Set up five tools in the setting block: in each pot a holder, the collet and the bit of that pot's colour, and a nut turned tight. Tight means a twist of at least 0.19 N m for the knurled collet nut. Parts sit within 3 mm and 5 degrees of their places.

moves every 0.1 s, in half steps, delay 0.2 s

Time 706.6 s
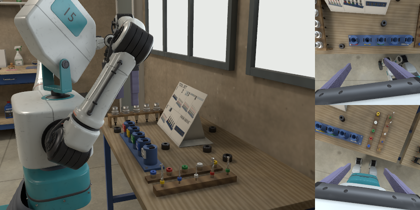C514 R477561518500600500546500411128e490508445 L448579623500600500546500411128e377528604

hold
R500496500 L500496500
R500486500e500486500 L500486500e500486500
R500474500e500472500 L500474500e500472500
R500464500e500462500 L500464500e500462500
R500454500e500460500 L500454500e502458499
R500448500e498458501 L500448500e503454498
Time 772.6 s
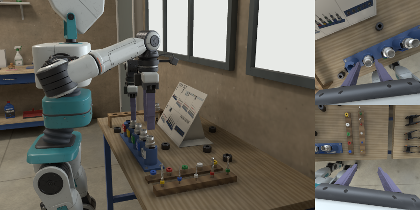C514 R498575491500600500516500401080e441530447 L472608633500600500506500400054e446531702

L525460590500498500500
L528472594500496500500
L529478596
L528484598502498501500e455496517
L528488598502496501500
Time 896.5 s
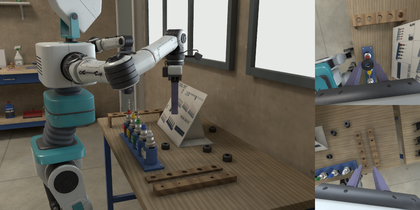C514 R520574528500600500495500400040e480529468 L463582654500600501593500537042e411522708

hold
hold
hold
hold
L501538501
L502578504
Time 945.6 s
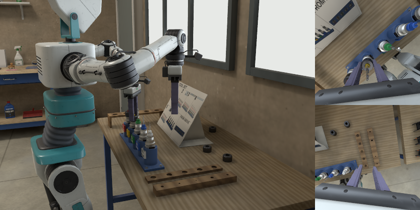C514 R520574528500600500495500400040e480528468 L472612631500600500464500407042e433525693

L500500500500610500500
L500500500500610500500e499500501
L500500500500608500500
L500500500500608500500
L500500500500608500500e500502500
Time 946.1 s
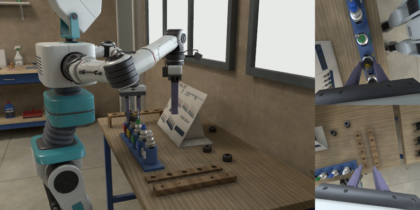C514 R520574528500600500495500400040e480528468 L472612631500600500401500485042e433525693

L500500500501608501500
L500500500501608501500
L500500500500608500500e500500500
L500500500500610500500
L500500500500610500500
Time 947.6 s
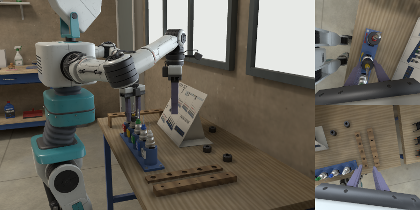C514 R520574528500600500495500400040e480528468 L472612631500600500575500566054e433527693

L500500500501456499500
L500500500500416500500e500500500
L500500500499398501500
L500500500500396500500e500498500
L500500500500396500500
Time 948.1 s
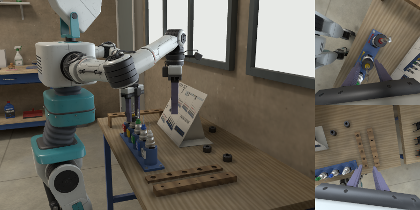C514 R520574528500600500495500400040e480528468 L472612631500600500549500587054e433527693

L500500500500396500500e500496500
L500500500500394500500
L500500500500394500500e503494494
L500500500500396500500
L501498499500396500500
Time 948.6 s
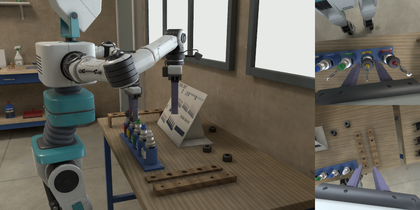C514 R520574528500600500495500400040e480527468 L472612631500600500452500588054e433527693

L500498500500396500500
L500502500500396500500e503496497
L500500500500396500500
L500500500500396500500
L500500500500396500500e500498500
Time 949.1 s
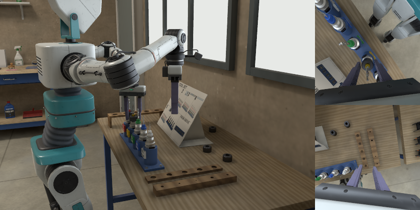C514 R520574528500600500495500400040e480528468 L472612631500600500400500507054e433526693

L500500500500396500500
L500500500500396500500e500496500
L500500500500396500500
L500500500500396500500e500496500
L500500500499396501500
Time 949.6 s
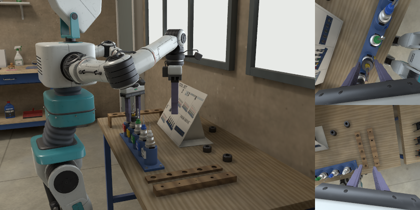C514 R520574528500600500495500400040e480528468 L472612631500600500441500420054e433525693

L500500500499396501500e501494496
L499500501500402500500
L500500500500440500500
L500500500500480500500
L500500500
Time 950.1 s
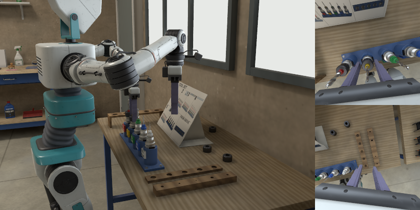C514 R520574528500600500495500400040e480529468 L472612631500600500534500406054e433524692

L500500500500500500460
L500500500500500500460
L500500500500500500460
L500500500500500500460
L500500500500508500490
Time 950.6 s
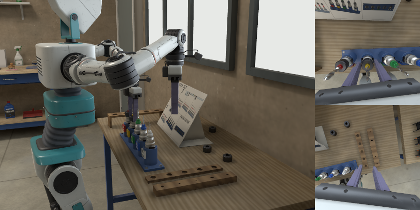C514 R520574528500600500495500400040e480529468 L472612631500600500543500410042e434524692

L500500500500542500490
L500500500500578500490
L500500500500594500500e501498499
L500500500500598500500
L500500500500598500500
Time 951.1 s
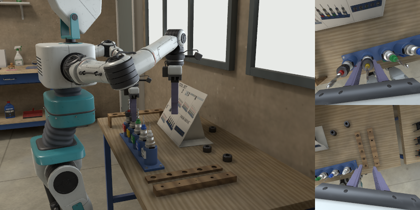C514 R520574528500600500495500400040e480529468 L472612631500600500513500401042e433525693

L500500500500598500500
L500500500500598500500e500500500
L500500500500598500500
L500500500500598500500
L500500500500596500500e500500500
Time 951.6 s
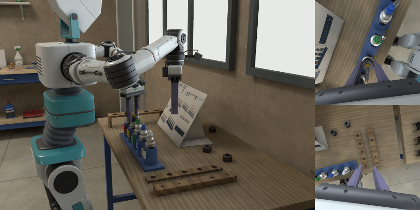C514 R520574528500600500495500400040e480528468 L472612631500600500427500431042e433525693

L500500500500596500500
L500500500500598500500
L500500500500598500500e500500500
L500500500500598500500
L500500500500598500500
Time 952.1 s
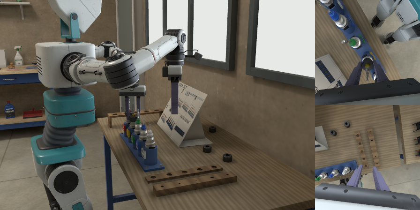C514 R520574528500600500495500400040e480528468 L472612631500600500402500518042e433526693

L500500500500598500500e500502500
L500500500500598500500
L500500500500594500500
L500500500500576500500e501498499
L500500500500558500500
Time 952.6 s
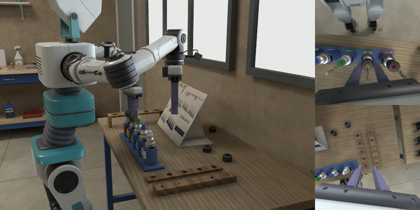C514 R520574528500600500495500400040e480528468 L472612631500600500457500590042e433527693

L500500500500544500500
L500500500500532500500
L500500500500518500500
L500500500
hold
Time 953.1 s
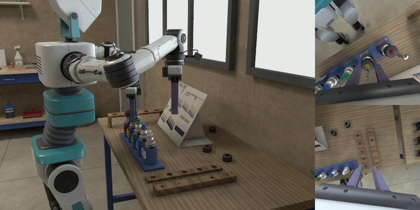C514 R520574528500600500495500400040e480528468 L472612631500600500508500600042e433527693

L500500500500500500500
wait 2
L500500500500522500500
L500500500500540500500
L500500500500530500500
L500500500500514500490
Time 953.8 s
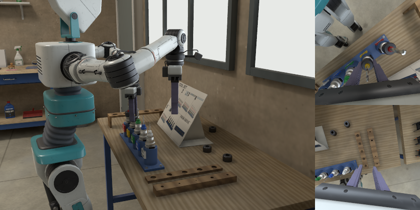C514 R520574528500600500495500400040e480528468 L472612631500600500521500598041e433527693

L500500500500506500490
L500500500500506500490
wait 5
L500500500500504500522
hold
hold
hold
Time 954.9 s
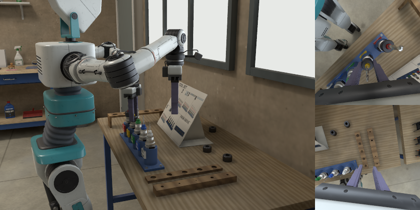C514 R520574528500600500495500400040e480528468 L472612631500600500528500596042e433527693

hold
hold
R510500512500504500524 L499486501
R527500533500510500500 L499458501e494472500
R544498556500516500500 L493432505500496500500e486460506
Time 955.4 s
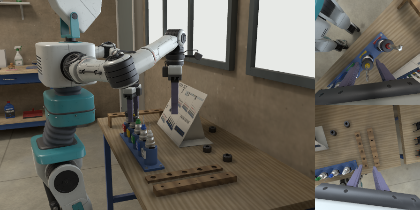C514 R521574528500600500495500400040e480528468 L472612631500600500530500595064e433527693

R556498573500518500500 L485416511500488500500e475454512
R563498579500516500500 L471416523500482500500e461454522
R564498581501516499500 L453424533500482503500e448460531
R563498582500516497500 L441440544500482503500e434470540
R563498582500516497500 L430456550500482500500e421482545
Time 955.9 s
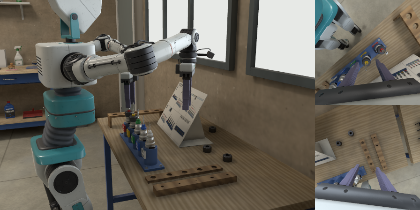C514 R535574546499600500480500402064e493521482 L467592635501600500521500598064e427517696

R564498581501518499500 L426470557500482500500e411494546
R564498581501518499500 L425482561500482503500e404506545
R564500581500516497500 L429486568500480503500e397512539
R564498581500516497500 L437488575500480503500e392518532
R561498575500516497500 L444488582500482503500e388522525
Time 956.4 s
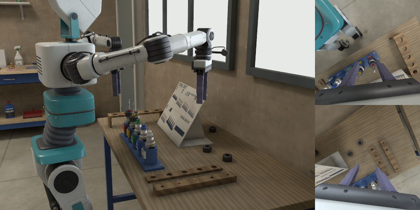C514 R552573568498600500464499407064e506515507 L447582650501600500503500600064e404513709

R554498566501514496500 L452488589500482503500
R537500545501508496500 L460488591501482501500
R518500519 L466488594501482501500
L470488595501480501500
R503498497 L475488596501480501500
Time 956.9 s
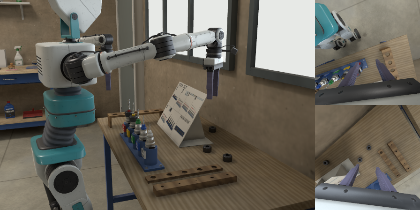C514 R565573585499600500454500411064e510515535 L434578674501600499485501599064e374520714

L479488600501482501500
R500500500500500500500 L483488601501482501500
R500500500 L486490593501482501500
L488492581503484503500
L493494558504490501500
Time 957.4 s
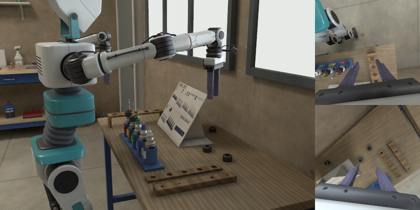C514 R565573585500600500454500411064e509515535 L428575700500600499468501595064e357528712

L497498527503496500500
hold
hold
hold
B500500505
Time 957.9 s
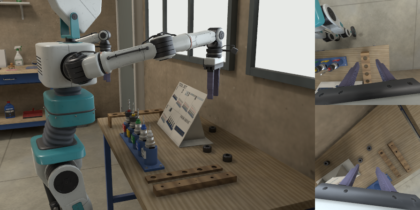C514 R565573585500600500454500411064e509515535 L426574710500600500462500592064e354529712

B500500518
B500500532
R499500504 B500500538
L499500501 B500500530
hold
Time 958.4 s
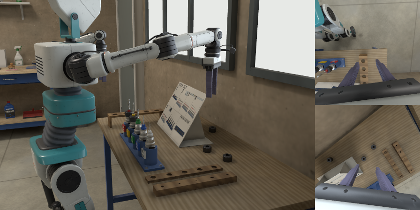C514 R565573596500600500460500408064e512515541 L417574712500600500456500590064e348529709

R503500495
hold
hold
hold
R500526500
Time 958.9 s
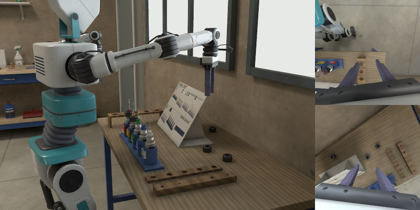C514 R564573602500600500463500407064e513515548 L412574712500600500452500588064e341529707

R500556497
R500578497
R500588500
R499594501
R499594499
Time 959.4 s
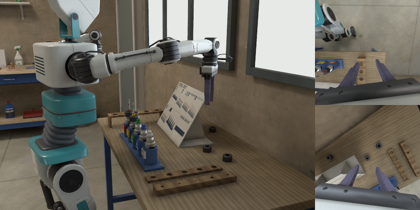C514 R564586602500600500463500407064e515520545 L412574712500600500452500588064e341529707

R499594499
R499594499
R500594500
R500590500
R500580500
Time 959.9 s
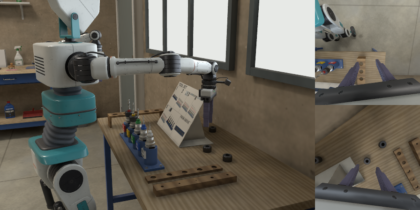C514 R563612602500600500463500407064e516532545 L412574712500600500452500588064e341529707

R500566500
R500548500
R500532500
R500514500
hold
